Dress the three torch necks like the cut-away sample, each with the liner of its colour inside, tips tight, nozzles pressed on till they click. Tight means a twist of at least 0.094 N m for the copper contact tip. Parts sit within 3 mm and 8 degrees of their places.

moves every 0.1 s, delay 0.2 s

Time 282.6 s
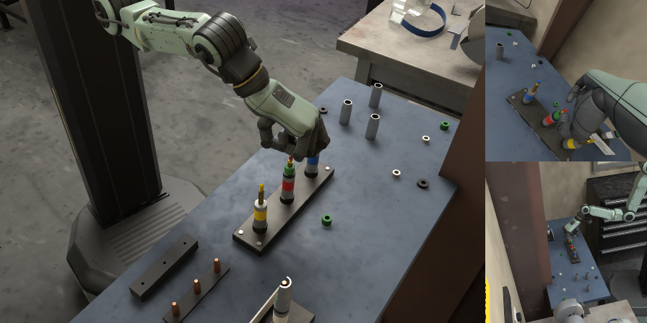C544 R525651411503600496593495464015t522532629i523579631m508553584r486549576e438615482

R509503543501501502500
R509519544r500500501
R509528541r500500501
R508533538501501500500
R508535537502501500500
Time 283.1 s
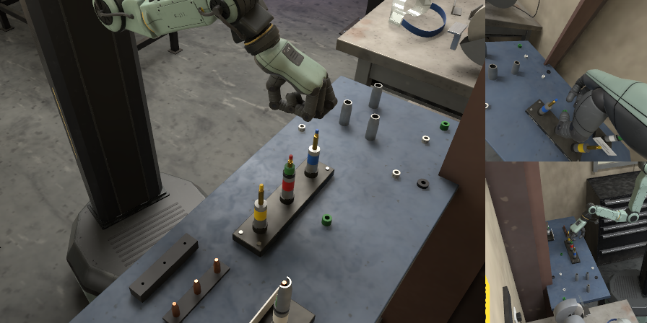C544 R529646430501600497593498462015t522533629i523580630m508552589r486549579e435617490

R507535535
R507535534501501500500
R508536533
R508537532501500500500
R508535531501500500500
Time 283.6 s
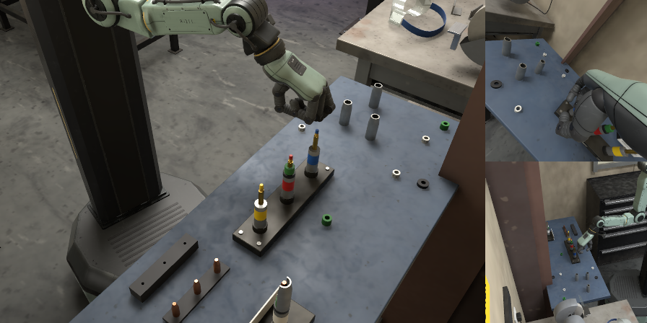C544 R533665450500600499592500460015t522533629i523580630m508552589r486549580e428618497

R507533531501501500500
R505528528
R504521521
R502513512
R501505505
